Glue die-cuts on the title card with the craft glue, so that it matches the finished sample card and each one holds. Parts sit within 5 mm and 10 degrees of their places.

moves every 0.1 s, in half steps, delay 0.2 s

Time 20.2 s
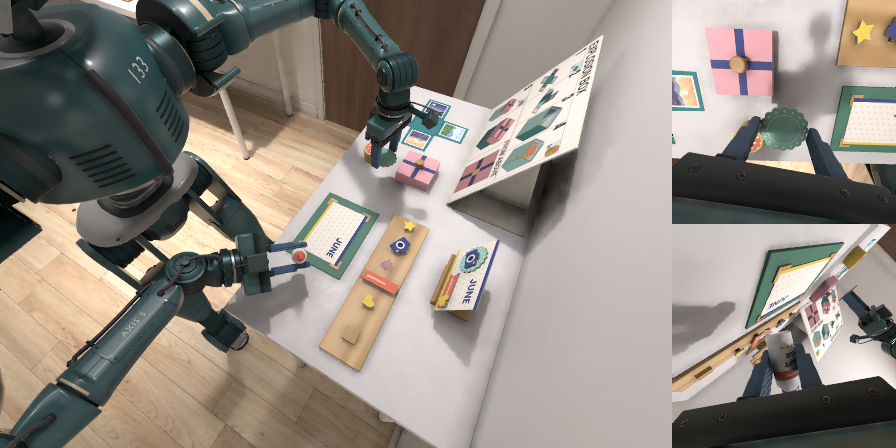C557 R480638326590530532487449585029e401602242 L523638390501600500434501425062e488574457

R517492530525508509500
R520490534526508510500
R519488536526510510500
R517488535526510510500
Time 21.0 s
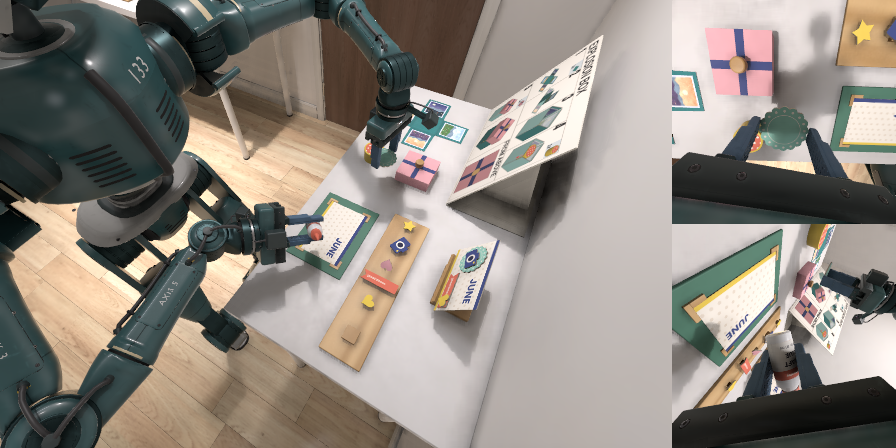C557 R488633341590531532508419557029e411611253 L523638390501600500434501425062e488574457

R518486533528510511500e522516531
R518486533528510511500
R519486536528510511500
R519488536528510511500
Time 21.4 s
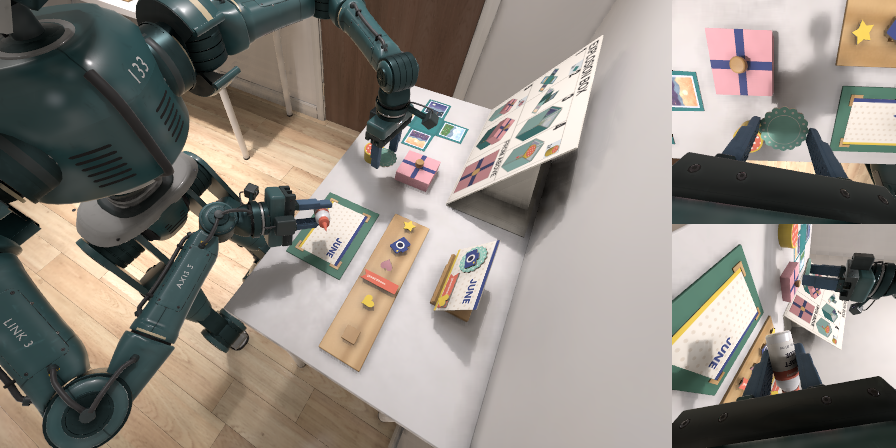C557 R491631348589532532518410540029e416615260 L523638390501600500434501425062e488574457

R516490537528510511500
R515492538528512511500
R516494541529512514500
R516494541529512514500
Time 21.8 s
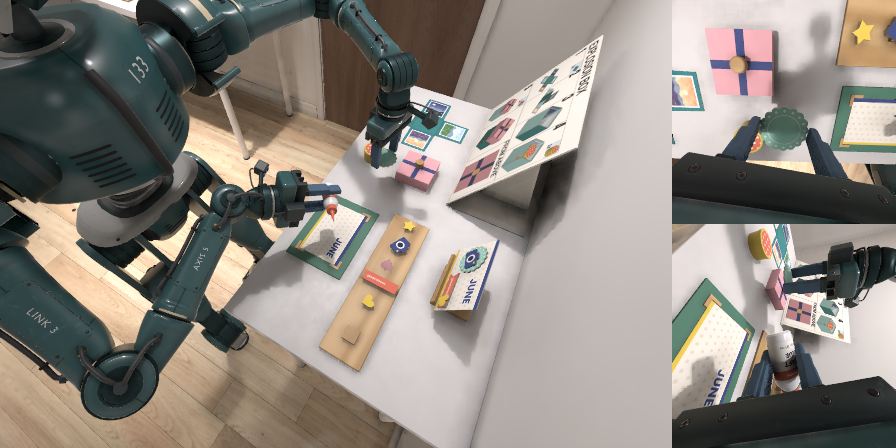C557 R495628356589533531529406517029e419621269 L523638390501600500434501425062e488574457

R515494538528512511500
R514496537530512512500
R512498532530510512500
R514498528530512512500
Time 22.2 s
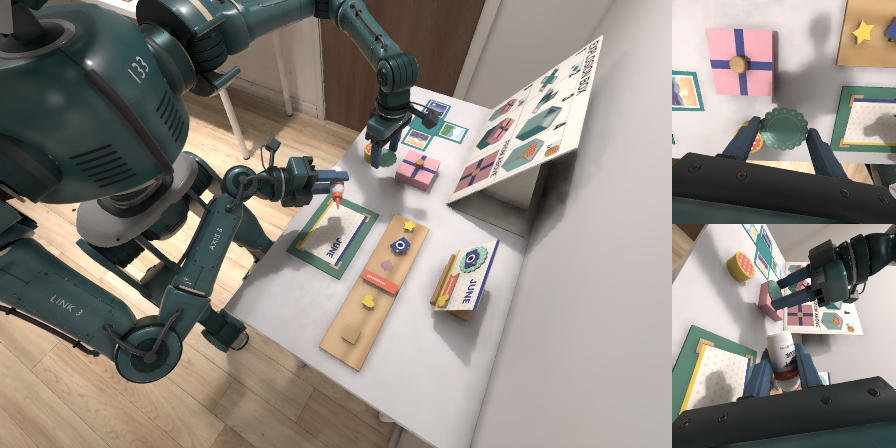C557 R498627365588535531539408493029e421627281 L523638390501600500434501425062e488574457

R514498524527512513500
R513500521527512513500
R512500511530512512500
R511500504530512512500
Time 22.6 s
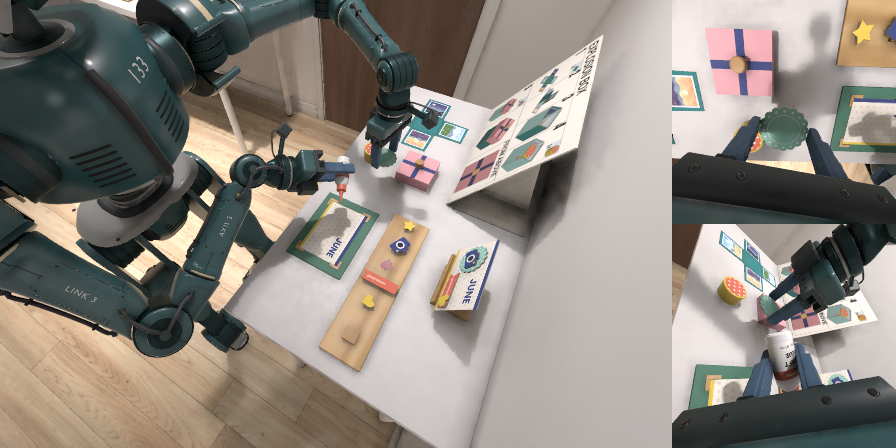C557 R502627371588537531546417469029e421631290 L523638390501600500434501425062e488574457

R511502497528512511500e491512516
R510502494528514511500
R510506490527514513500
R510508487527512513500
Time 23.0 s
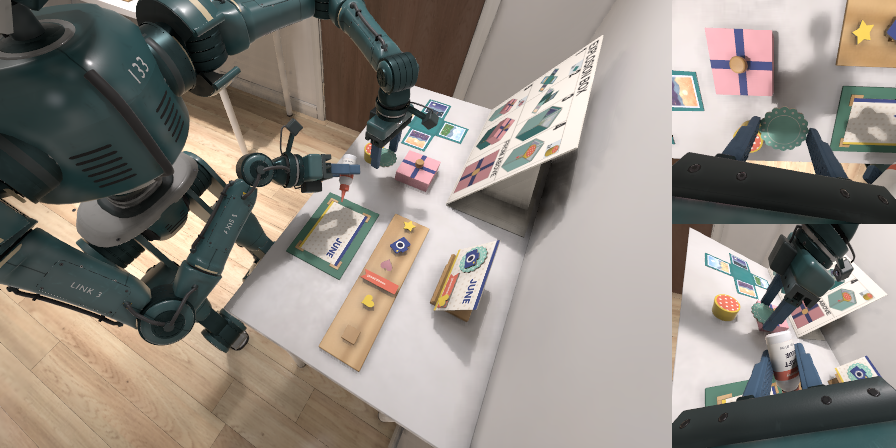C557 R504627371587538531549431447029e418634295 L523638390501600500434501425062e488574457

R510510487530512512500
R510510487530514512500
R511512485528514511500
R509514484527514513500
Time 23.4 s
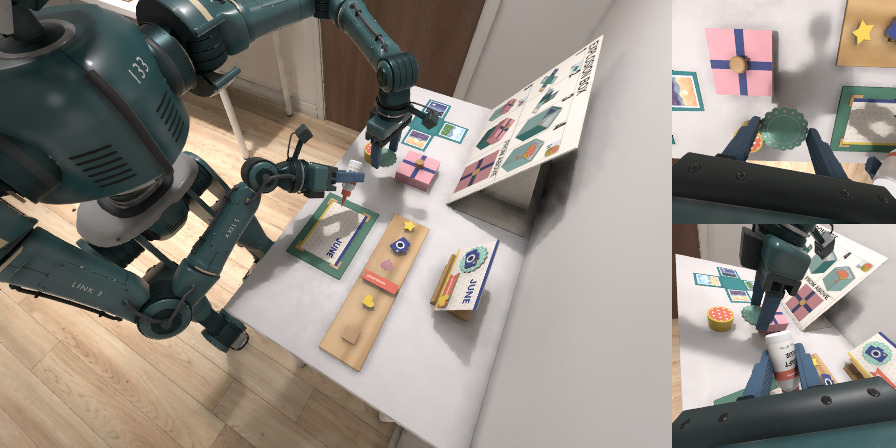C557 R506629368586540531549450428029e414637298 L523638390501600500434501425062e488574457

R510516483527514513500
R510516483528512511500
R509518484528512511500
R509520484528514511500
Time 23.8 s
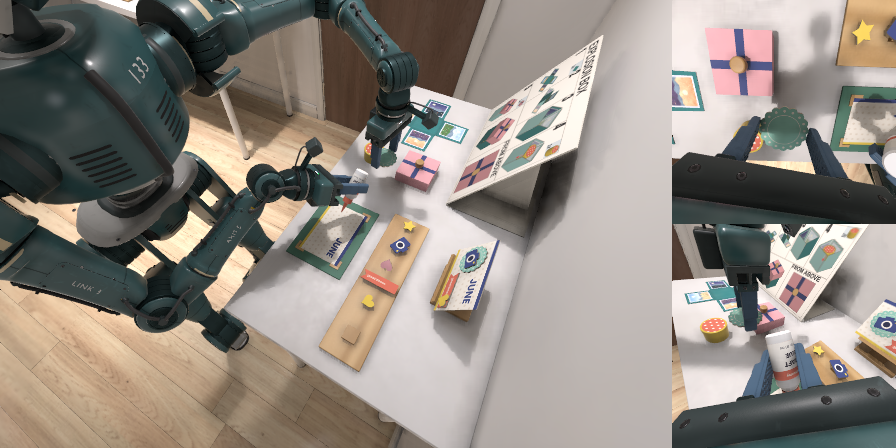C557 R509632365586541531544472415029e410640301 L523638390501600500434501425062e488574457

R507522483525514512500e491504500
R503520486522512510500e497500485
R504516489518508508500
R503514490513506505500
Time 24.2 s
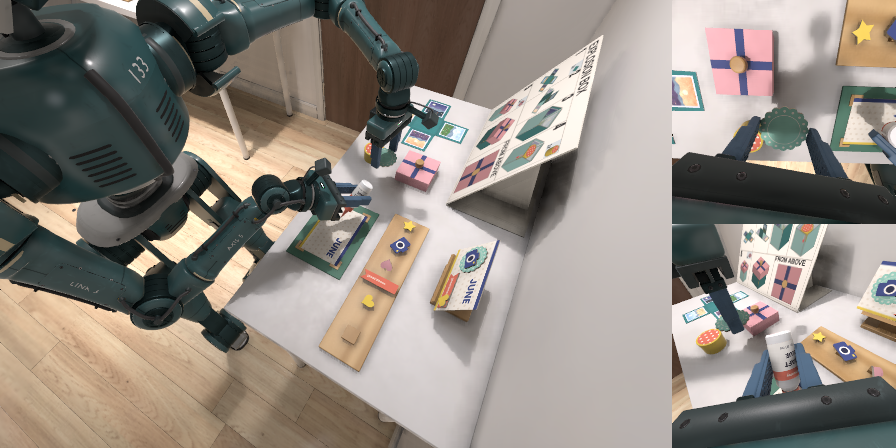C557 R510637361585542531537493407029e408642301 L523638390501600500434501425062e488574457

R503508495505504503500
R501504498502502501500
hold
hold
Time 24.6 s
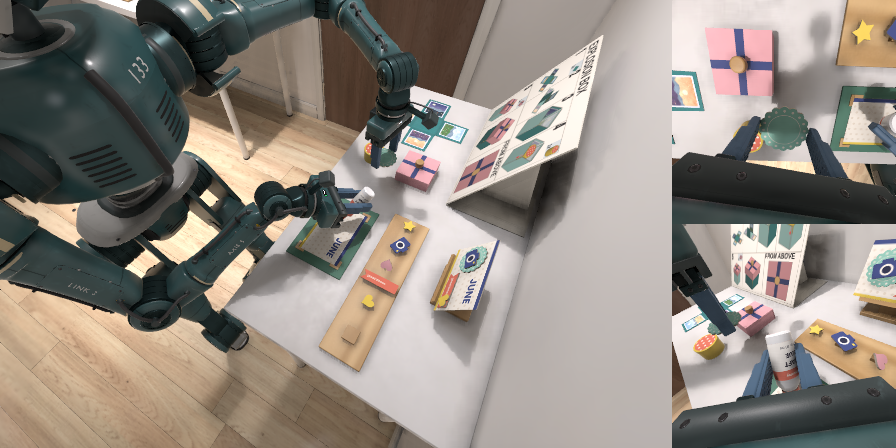C557 R511639360585543531534500406029e407642302 L523638390501600500434501425062e488574457

R500502500
R500506500
R500510500
R500510500
R500510500
